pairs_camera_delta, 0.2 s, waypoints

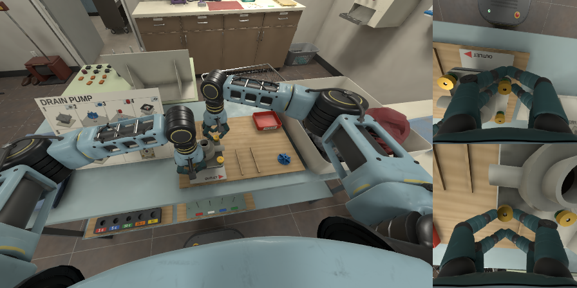R -5 -43 600, 0 58 81, -97 21 -15, 19, tips 18 -17 130, 19 18 130, -19 5 126, -19 -5 126. L -83 84 510, -1 57 82, -97 20 -15, 0, tips 19 8 126, 19 -2 124, -19 -18 131, -19 18 130. Base. Head -9 54. Camera 582, 0 -58 -82

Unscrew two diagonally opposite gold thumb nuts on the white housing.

R: position x=+0 y=-1 z=-1 rotation rx=+0.1 ry=+0.2 rz=+0.3 grip=-14 thumb thumb_x=+0 thumb_y=+22 thumb_z=-10 index index_x=+0 index_y=-34 index_z=-20 middle middle_x=+0 middle_y=-20 middle_z=-13 ring ring_x=+0 ring_y=+19 ring_z=-13 | L: position x=+0 y=-1 z=+0 rotation rx=-0.1 ry=+0.3 rz=+0.3 thumb thumb_x=+0 thumb_y=-12 thumb_z=-6 index index_x=+0 index_y=+17 index_z=-11 middle middle_x=+0 middle_y=+35 middle_z=-21 ring ring_x=+0 ring_y=-34 ring_z=-20 | base forward=+0 left=+0 turn_left=+0.0
